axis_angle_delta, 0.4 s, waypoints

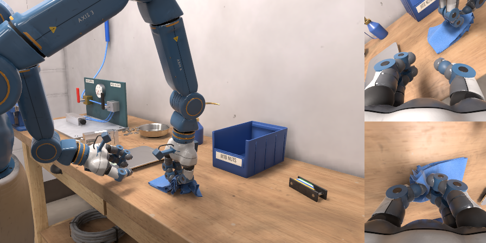R 293 -499 47, 14 11 -98, 78 60 18, 0, tips 0 -10 112, 16 11 115, -15 11 115. L 333 -338 64, 45 -79 -41, -88 -33 -34, 30, tips 0 27 116, 15 -25 118, -15 -25 118. Camera -481 -541 385, 97 4 -23, 4 -100 0

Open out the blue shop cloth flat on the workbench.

right position: -0.5 -0.5 -0.6; rotation: -0.59 0.76 0.28 5.0; thumb: 0.0 0.5 -0.3; index: 0.0 -0.6 -0.3; middle: 0.0 -0.5 -0.3
left position: 0.0 0.0 0.0; gripper: 2.9; thumb: 0.0 0.0 0.0; index: 0.0 0.0 0.0; middle: 0.0 0.0 0.0
